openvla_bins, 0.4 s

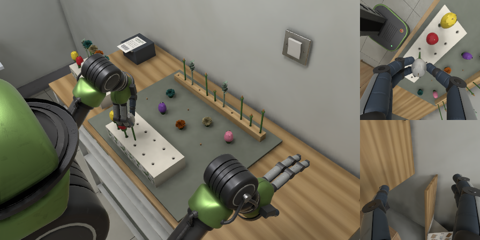R 242 155 775, 77 -7 64, 27 -87 -41, 126, tips 0 -75 146, 12 74 147, -12 74 147. L -154 -7 1040, 8 70 71, 28 -70 66, 22, tips 0 19 145, 12 -19 146, -12 -21 146. Base. Camera 909, -8 -71 -70

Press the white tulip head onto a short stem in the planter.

128 128 128 128 128 128 255 128 128 128 128 128 128 128 128 128 124 134 134 128 128 128 15 128 128 128 128 128 128 128 128 128 128 128 128
